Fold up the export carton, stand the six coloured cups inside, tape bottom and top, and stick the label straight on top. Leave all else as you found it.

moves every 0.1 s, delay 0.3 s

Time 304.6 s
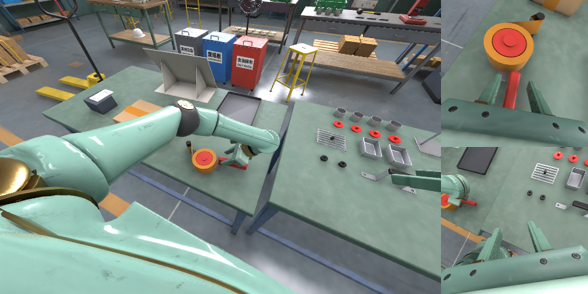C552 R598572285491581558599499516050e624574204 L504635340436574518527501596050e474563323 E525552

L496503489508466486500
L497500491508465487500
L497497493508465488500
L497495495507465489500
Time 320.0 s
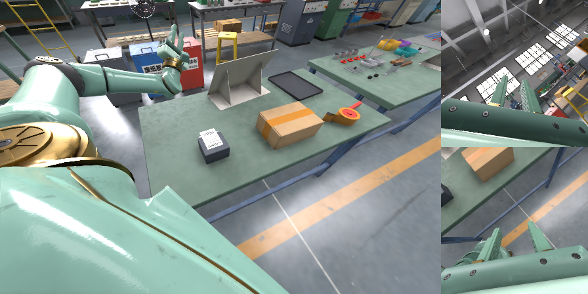C552 R607572261505581558600499494050e615574177 L461542420522438576548574547026e406544330 E538552

L522557462508527526500
L516563462504527527500
L509566462501526527500
L501566463499524527500
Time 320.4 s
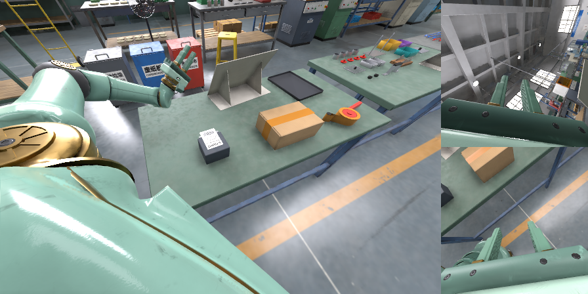C552 R607572261505581558600499494050e615574177 L474559406569443544538581545026e408547331 E538552

L492565464497522527500
L484564465495521526500
L478563464494520527500
L477557468494517525500e503510499
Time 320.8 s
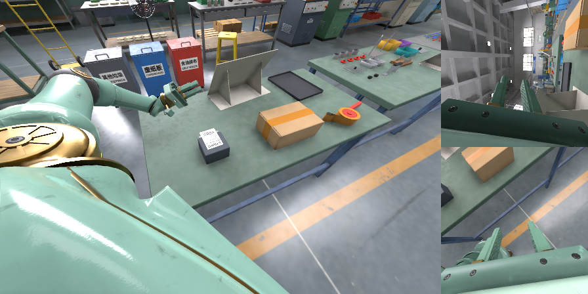C552 R607572261505581558600499494050e615574177 L476588389596476512518592534026e411551332 E538552

L484535480496510516500
L494512492
hold
hold
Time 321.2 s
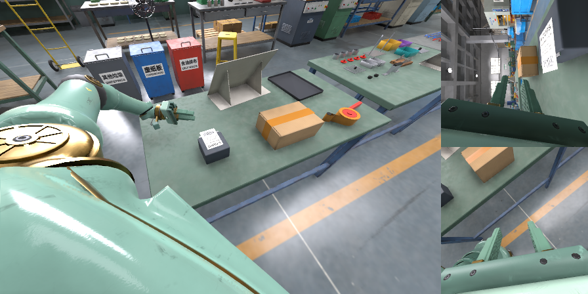C552 R607572261505581558600499494050e615574177 L468614375598512486491597524026e413555332 E538552

L500518501
L502535501500501500500
L508534500
L514524499
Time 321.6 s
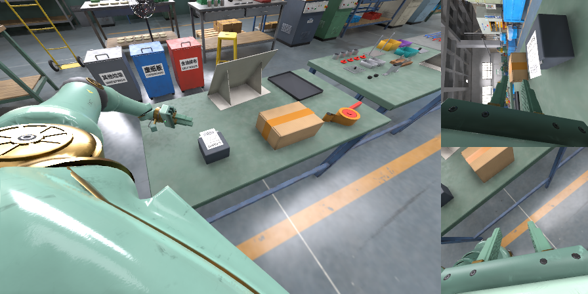C552 R607572262505581558600499494050e615574177 L467616375598514485489596524026e415558333 E538552

L517513497
L518507496
L519504497
L519502497500500501486
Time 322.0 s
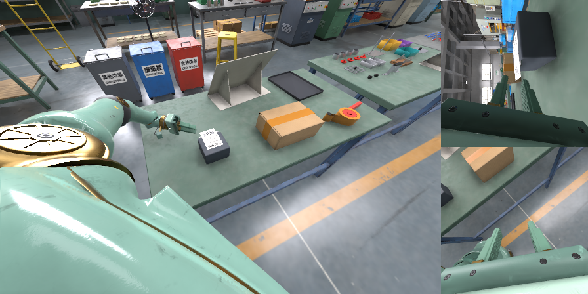C552 R607572261505581558600499494050e615574177 L471629374598514484490597524026e424569333 E538552

L511500498
L503498500500500500478
L499497500
L499499501
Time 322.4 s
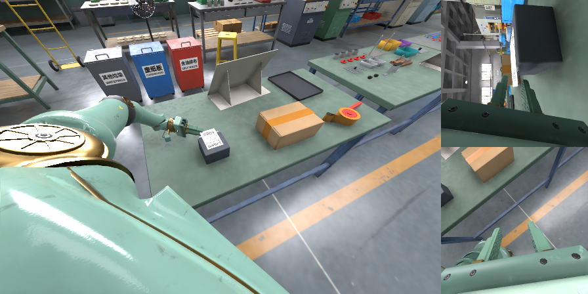C552 R607572261505581558600499494050e615574177 L479630373598515484489597524022e425568334 E538552

L499499501
L499498501
L499492501503499502500
L498485502506499503500
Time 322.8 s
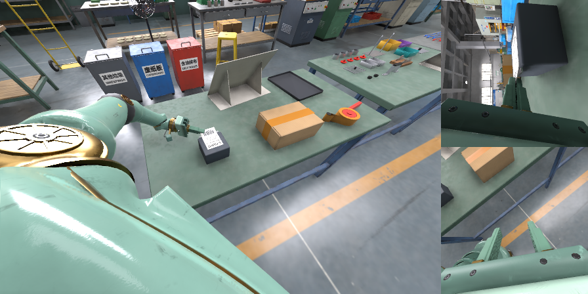C552 R607572262505581558600499494050e615574177 L480629373598514484490597524000e425567334 E538552

L498481503508500503500e480476499
L498480502507500503500
L497473505
L495466508499500500500
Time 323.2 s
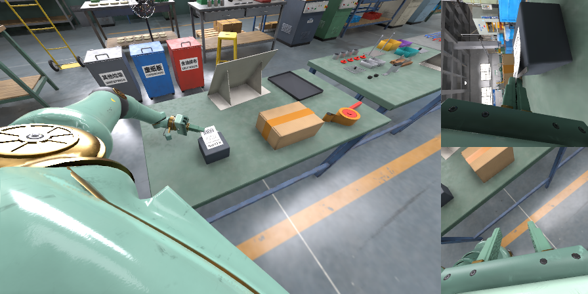C552 R607572262505581558600499494050e615574177 L479626373597517485487595528000e421561335 E538552

L494462511496500498500
L494459512495501497500
L495457513494501497500
L496458513494500497500
